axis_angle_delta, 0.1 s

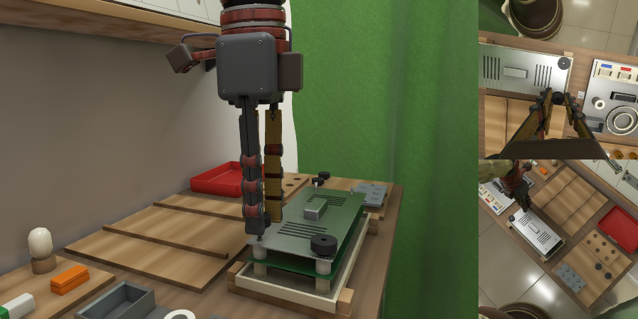R 626 -96 918, -1 0 -100, 45 89 0, 24. Camera 705 248 1056, -16 -96 -22, -98 18 -3

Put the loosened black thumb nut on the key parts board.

position: -1.3 -2.1 1.8; rotation: -0.02 -0.02 -1.00 19.8; gripper: 2.1
